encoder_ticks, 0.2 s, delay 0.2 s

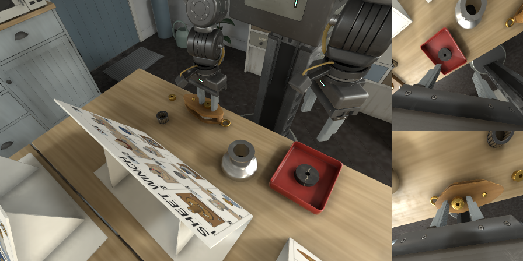R joints 116 -11 -128 102 -43 17 -164, 448 19 58, 0 0 -100, 8 -100 0, 42. L joints 129 48 -121 131 -73 19 131, 410 319 173, 0 0 -100, -61 -79 1, 76. Torso joints 723. Base. Camera 795 387 546, -39 -50 -78, -73 68 -8
3368,1928,590,3207,1554,2242,184,42,3516,2592,673,3535,1218,2264,3538,76,723,0,0,2048

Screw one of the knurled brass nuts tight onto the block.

3367,1929,591,3206,1553,2242,189,2,3516,2592,673,3535,1218,2264,3538,76,723,0,0,2048
